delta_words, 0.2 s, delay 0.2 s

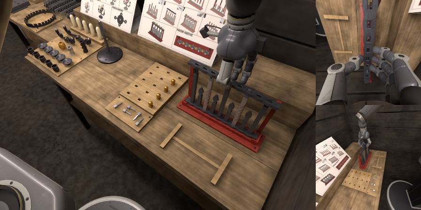R 197 430 427, 12 99 -3, 63 -5 78, 20, tips 0 -24 176, 30 19 178, 0 19 178, -30 15 176. Base. Camera 668, -5 79 62, 100 6 0

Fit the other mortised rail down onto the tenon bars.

R left 1 up 13 tipleft 1 close 15t500522491i500490496m500486494r500496499 B500500500
